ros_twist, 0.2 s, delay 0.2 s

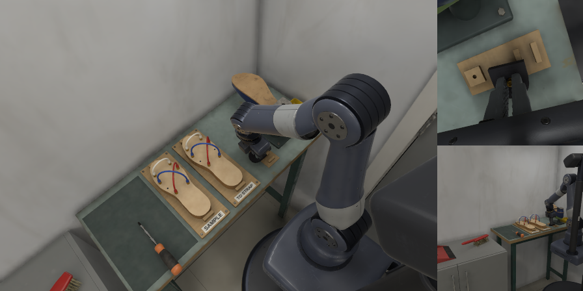R 389 -64 30, -2 -20 -98, -99 12 0, 8. Base. Camera 56 363 884, 43 -35 -83, -70 -71 -7

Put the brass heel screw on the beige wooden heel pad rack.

twist: {linear: {x: -0.002, y: 0.000, z: 0.000}, angular: {x: 0.00, y: 0.00, z: 0.00}}
gripper: {position: 0.019}
cmd_vel: {linear: {x: 0.000, y: 0.000}, angular: {z: 0.00}}
